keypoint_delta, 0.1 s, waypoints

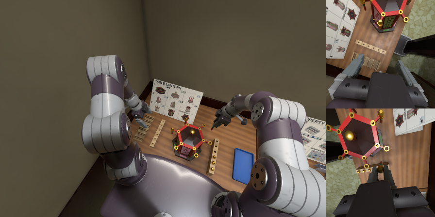R 319 694 382, -16 99 5, 38 1 92, 20. L -97 683 408, 35 93 -7, -19 0 -98, 94. Base. Camera 1814, 0 81 58, 100 0 0

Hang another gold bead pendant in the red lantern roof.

R468514545507501521492500485 L500499499 B499500500
